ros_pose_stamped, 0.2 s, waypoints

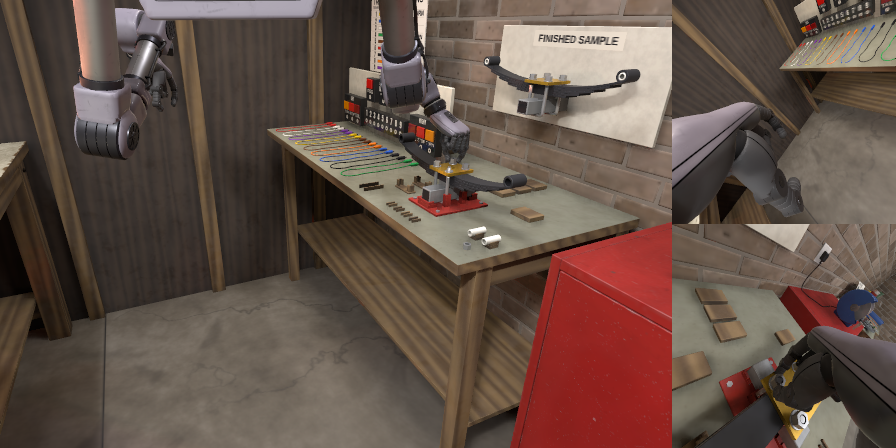R 486 -485 986, 2 -1 -100, -59 -81 0, 4, tips 13 34 124, 22 61 126, 5 45 63, -12 43 56, -28 40 51. L 442 299 1144, 0 0 -100, -100 1 0, 38, tips 15 -10 115, 24 -82 117, 5 -43 74, -11 -40 66, -27 -38 59. Base. Camera -770 -140 1353, 91 -1 -41, -1 -100 -1
right_pose: {position: {x: 0.4860, y: -0.4852, z: 0.9861}, orientation: {x: 0.950, y: -0.311, z: 0.009, w: 0.001}}
right_gripper: {position: 0.0039}
right_thumb: {thumb_x: 0.0130, thumb_y: 0.0340, thumb_z: 0.1241}
right_index: {index_x: 0.0217, index_y: 0.0610, index_z: 0.1261}
right_middle: {middle_x: 0.0050, middle_y: 0.0448, middle_z: 0.0630}
right_ring: {ring_x: -0.0118, ring_y: 0.0432, ring_z: 0.0558}
right_little: {little_x: -0.0277, little_y: 0.0401, little_z: 0.0507}
left_pose: {position: {x: 0.4417, y: 0.2992, z: 1.1435}, orientation: {x: -0.705, y: 0.709, z: 0.000, w: 0.001}}
left_gripper: {position: 0.0379}
left_thumb: {thumb_x: 0.0155, thumb_y: -0.0100, thumb_z: 0.1149}
left_index: {index_x: 0.0240, index_y: -0.0824, index_z: 0.1167}
left_middle: {middle_x: 0.0050, middle_y: -0.0433, middle_z: 0.0739}
left_ring: {ring_x: -0.0113, ring_y: -0.0401, ring_z: 0.0659}
left_little: {little_x: -0.0271, little_y: -0.0379, little_z: 0.0590}
base: {forward: 0.0000, left: 0.0000, turn_left: 0.000}

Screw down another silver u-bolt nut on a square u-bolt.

right_pose: {position: {x: 0.4859, y: -0.4850, z: 0.9851}, orientation: {x: 0.980, y: -0.197, z: 0.005, w: -0.003}}
right_gripper: {position: 0.0052}
right_thumb: {thumb_x: 0.0131, thumb_y: 0.0328, thumb_z: 0.1240}
right_index: {index_x: 0.0216, index_y: 0.0602, index_z: 0.1247}
right_middle: {middle_x: 0.0050, middle_y: 0.0448, middle_z: 0.0635}
right_ring: {ring_x: -0.0117, ring_y: 0.0433, ring_z: 0.0557}
left_pose: {position: {x: 0.4410, y: 0.2995, z: 1.1434}, orientation: {x: -0.705, y: 0.709, z: 0.000, w: 0.001}}
left_gripper: {position: 0.0376}
left_thumb: {thumb_x: 0.0155, thumb_y: -0.0099, thumb_z: 0.1149}
left_index: {index_x: 0.0237, index_y: -0.0824, index_z: 0.1167}
left_middle: {middle_x: 0.0050, middle_y: -0.0431, middle_z: 0.0740}
left_ring: {ring_x: -0.0114, ring_y: -0.0400, ring_z: 0.0659}
left_little: {little_x: -0.0274, little_y: -0.0378, little_z: 0.0588}
base: {forward: -0.0001, left: -0.0002, turn_left: 0.000}
